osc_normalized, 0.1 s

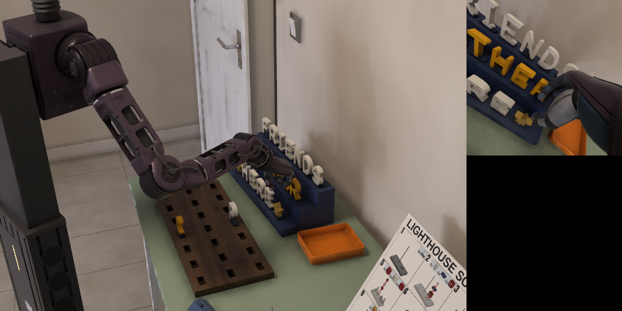R 476 -346 133, 8 12 -99, 95 -29 5, 23, tips 13 22 104, 20 57 105, 5 57 106, -8 34 55, -18 32 49. Base. Camera -541 -1447 1063, 54 69 -48, 77 -64 -4

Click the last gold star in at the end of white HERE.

[-0.030, -0.010, 0.047, 0.000, 0.000, 0.000, 0.43, 0.000, 0.000, 0.000, 0.000, 0.000, 0.000, 0.000, 0.000, 0.000, 0.000, 0.000, 0.000, 0.000, 0.000, 0.000, 0.000, 0.000, 0.000]
